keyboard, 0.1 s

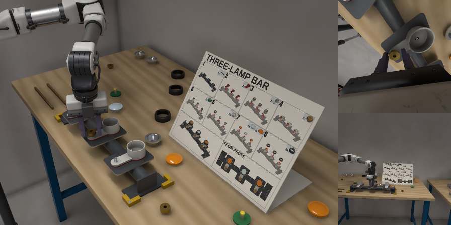R -240 630 878, -1 100 0, 98 1 22, 36. Base. Camera 711, 0 54 84, 100 1 0

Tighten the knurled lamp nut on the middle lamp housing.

> q6 z6
